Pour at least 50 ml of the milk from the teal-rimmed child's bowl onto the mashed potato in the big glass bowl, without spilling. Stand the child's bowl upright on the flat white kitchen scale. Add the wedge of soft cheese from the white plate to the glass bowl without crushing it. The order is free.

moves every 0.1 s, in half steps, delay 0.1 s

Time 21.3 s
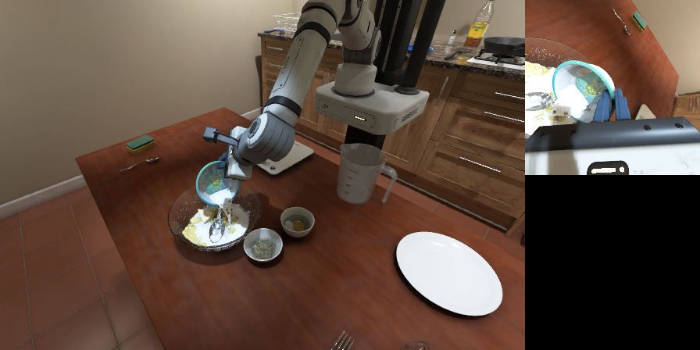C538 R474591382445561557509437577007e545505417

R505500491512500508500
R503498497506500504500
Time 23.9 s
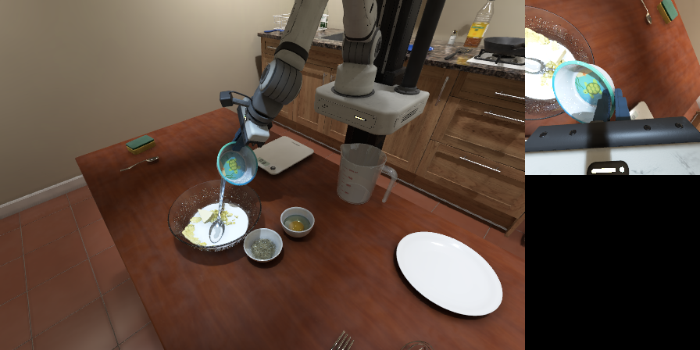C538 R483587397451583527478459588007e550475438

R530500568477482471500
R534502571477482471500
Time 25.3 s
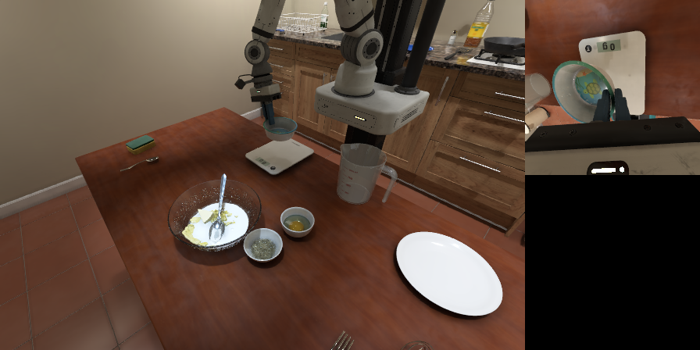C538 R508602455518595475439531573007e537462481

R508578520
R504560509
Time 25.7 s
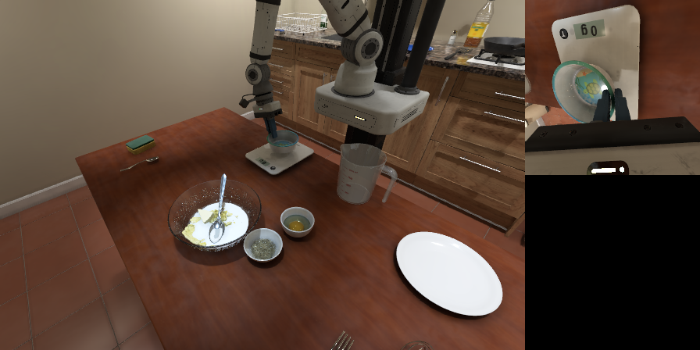C538 R510618460522594474438534571007e523473481

R501518502
R500510500
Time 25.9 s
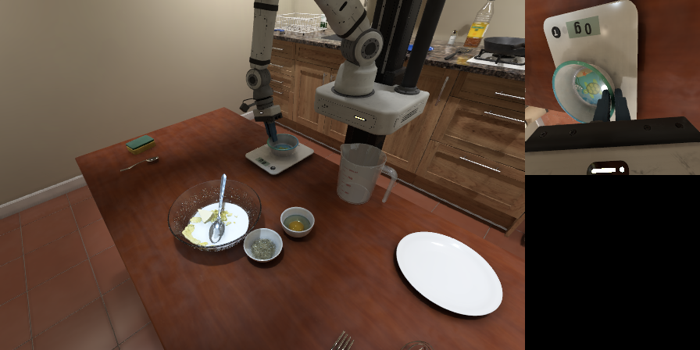C538 R511621460522594474439534571007e520476481

hold
hold
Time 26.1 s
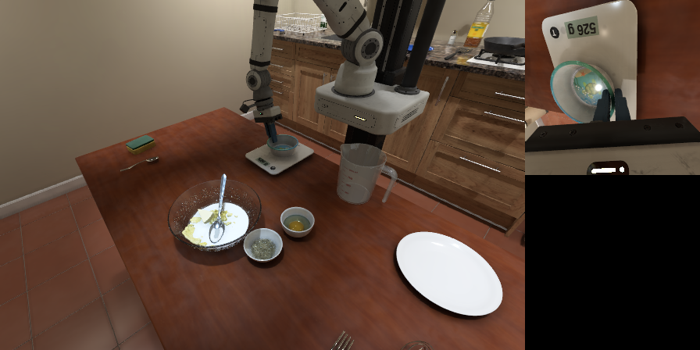C538 R510622460522594474439534571007e519476481

hold
hold
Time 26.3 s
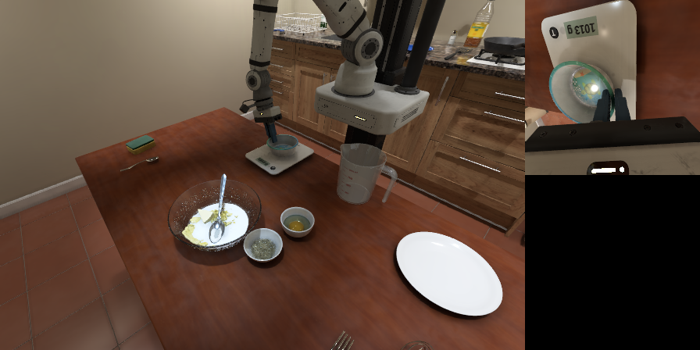C538 R510622461522594474439534571007e519476481

hold
hold
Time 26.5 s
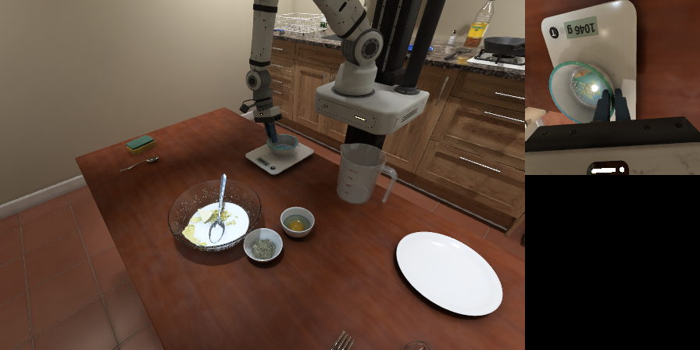C538 R510622461522594474439534571007e519476481

hold
hold
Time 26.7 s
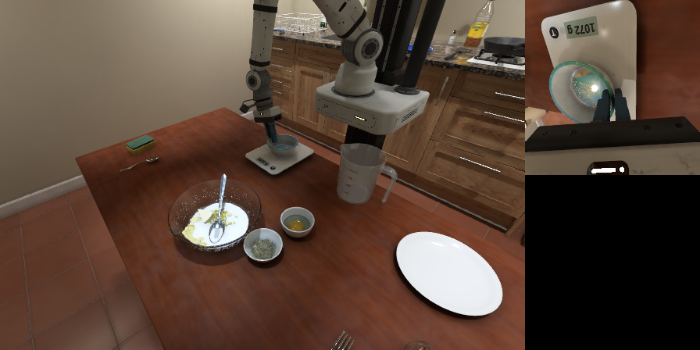C538 R510622461522594474439534571007e519476481

hold
hold
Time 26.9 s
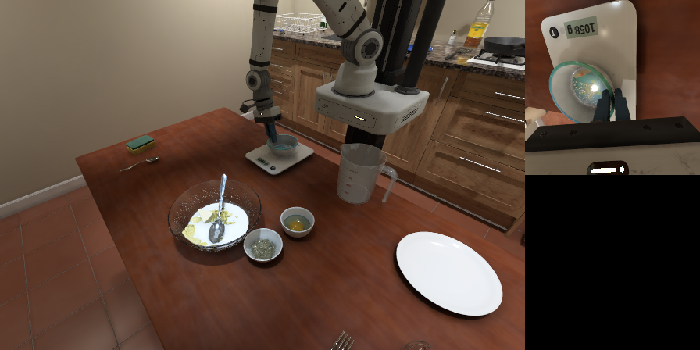C538 R510622461522594474439534571007e519476481

hold
hold
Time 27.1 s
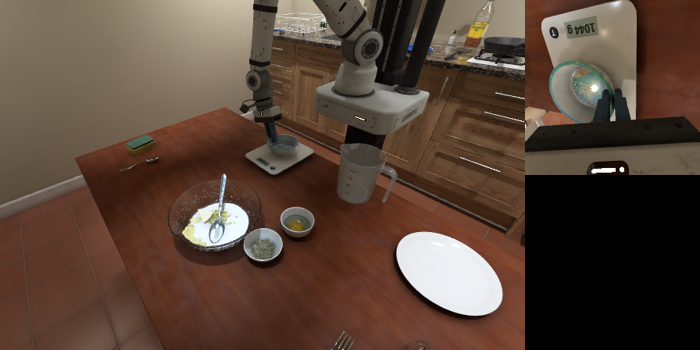C538 R510622461522594474439534571007e519476481

R500500500500500500500
hold
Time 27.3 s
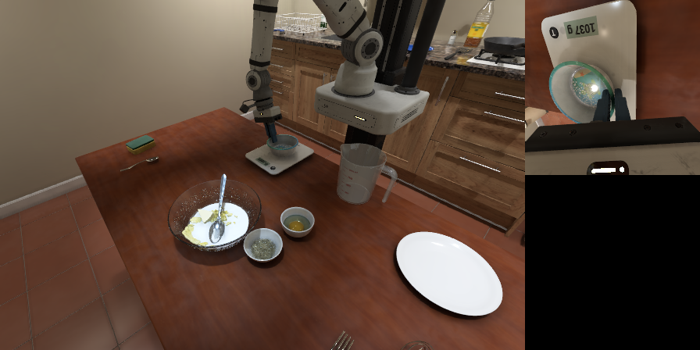C538 R510622461522594474439534571007e519476481

hold
hold
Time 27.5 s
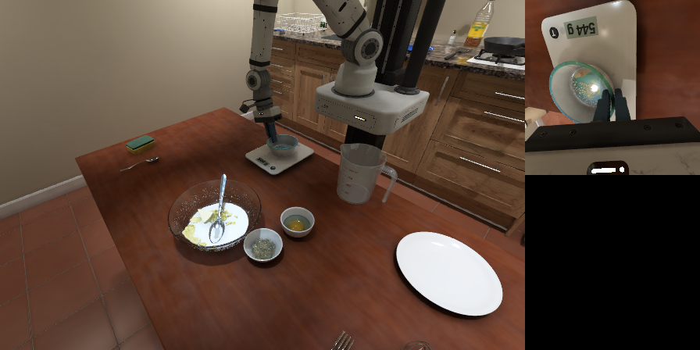C538 R510622461522594474439534571007e519476481

hold
hold
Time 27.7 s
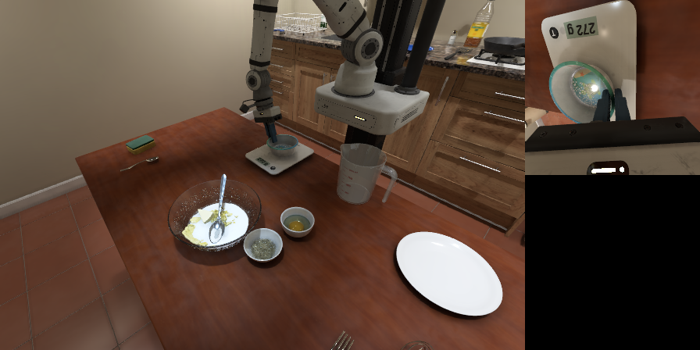C538 R510622461522594474439534571007e519476481

hold
hold
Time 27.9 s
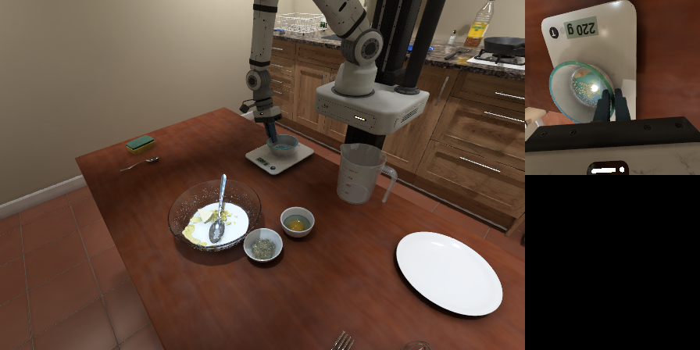C538 R510622461522594474439534571007e519476481

R500500500500500500527
hold
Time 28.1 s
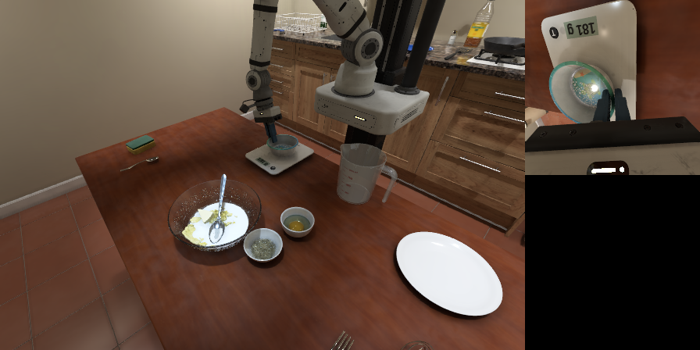C538 R510622461522594474439534571007e519476481

hold
hold
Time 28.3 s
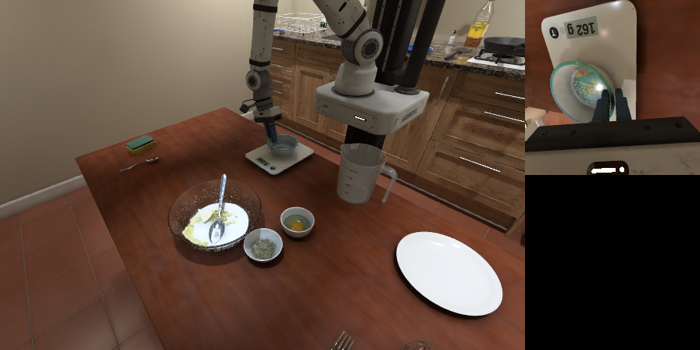C538 R510622461522594474439534571013e519476481

hold
hold
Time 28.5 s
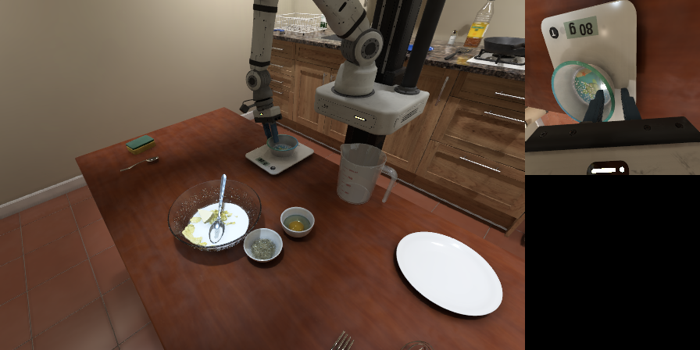C538 R510622461522594474439534571031e519476481

R500498500
R499490503
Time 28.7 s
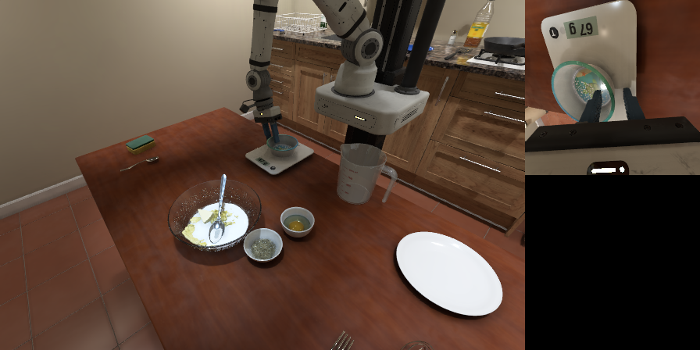C538 R510622461522594474439534571034e519476481

R496478506
R491456510
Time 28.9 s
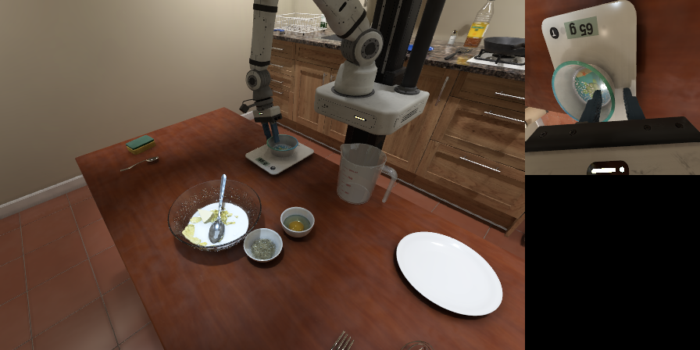C538 R510621461522594474439534571034e520476481

R490436513
R492416512
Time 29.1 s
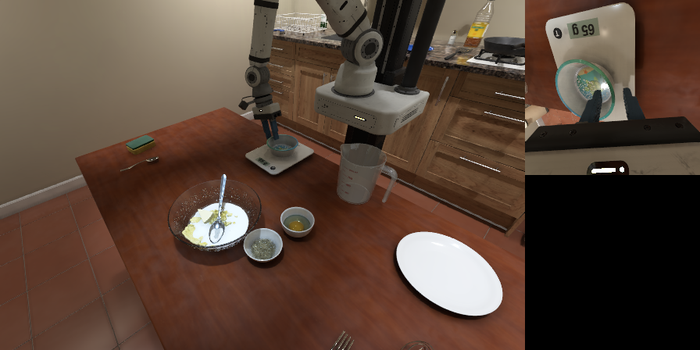C538 R509618462522594474439534571034e522473483

R493408509
R494412507
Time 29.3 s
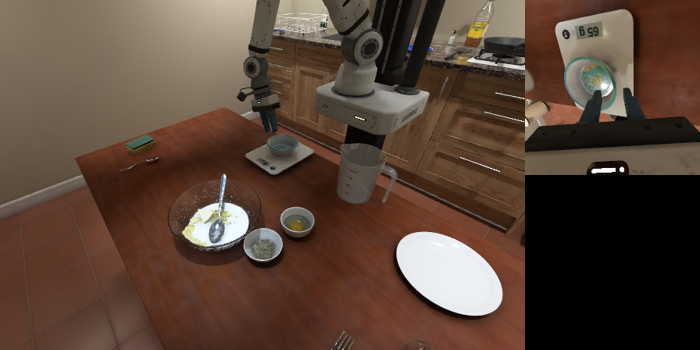C538 R508610463522594474439534571034e529468485

R497424503
R498444501
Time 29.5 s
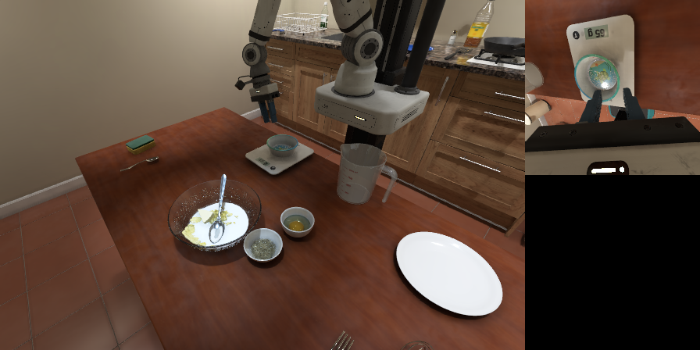C538 R508600464522594474439534571034e536462487

R500462500
R500482500
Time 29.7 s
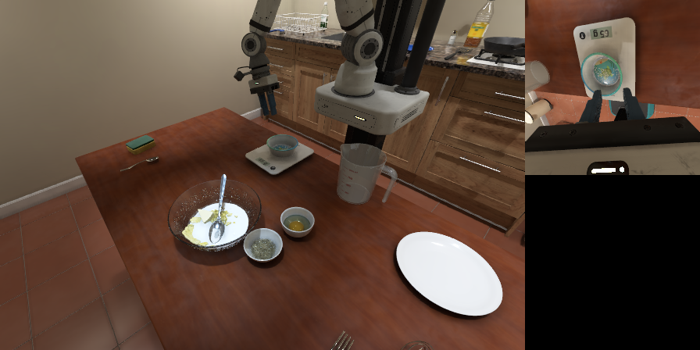C538 R508594464522594474439534571034e541459488

hold
hold
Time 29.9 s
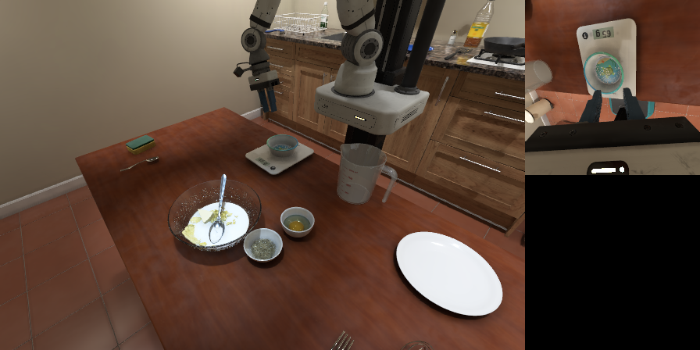C538 R508592464522594474439534571034e543458488

hold
hold
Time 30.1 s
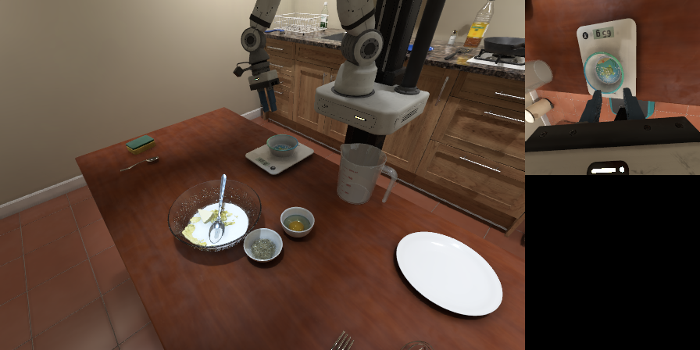C538 R508592464522594474439534571034e543458488

hold
hold
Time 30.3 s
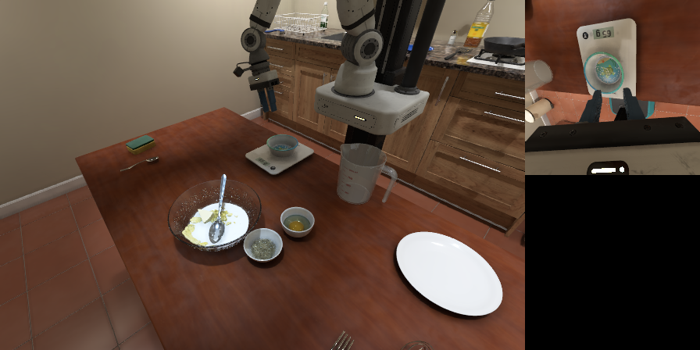C538 R508592464522594474439534571034e543458488

hold
hold
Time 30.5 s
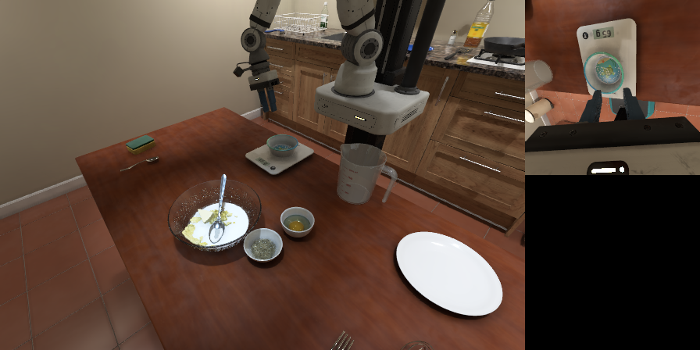C538 R508592464522594474439534571034e543458488

hold
hold
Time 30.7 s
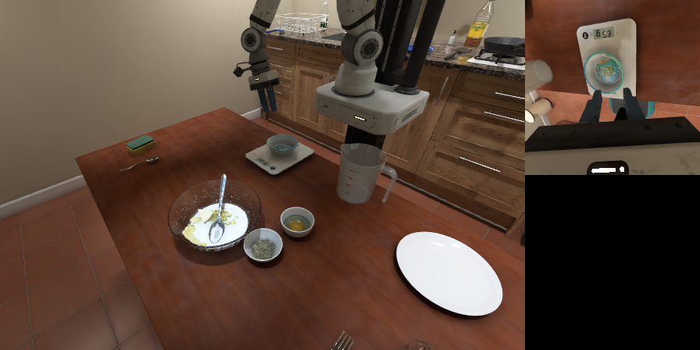C538 R508592464522594474439534571034e543458488

hold
hold
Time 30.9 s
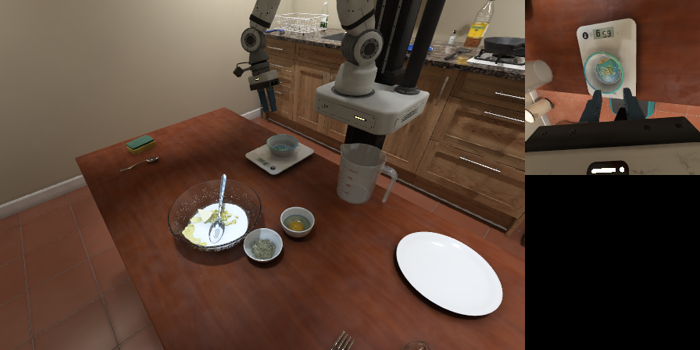C538 R508592464522594474439534571034e543458488

hold
hold
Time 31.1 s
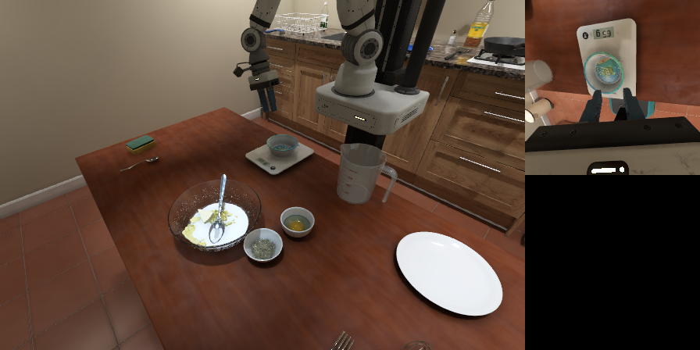C538 R508592464522594474439534571034e543458488

hold
hold
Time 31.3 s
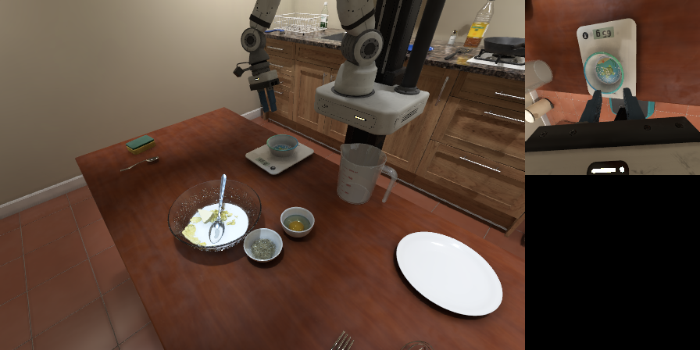C538 R508592464522594474439534571034e543458488

hold
hold
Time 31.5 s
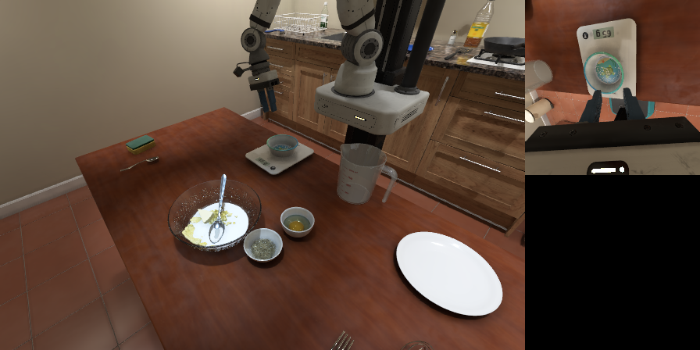C538 R508592464522594474439534571034e543458488

hold
hold
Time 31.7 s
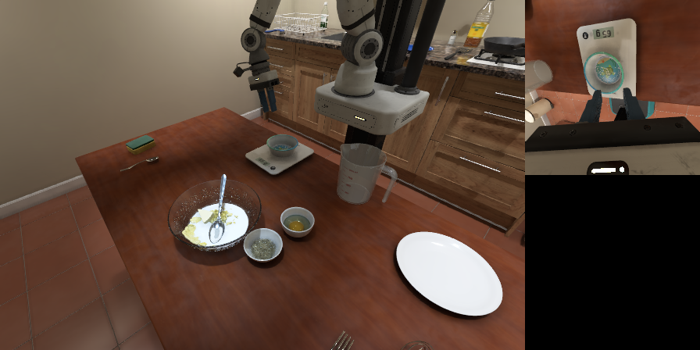C538 R508592464522594474439534571034e543458488

done
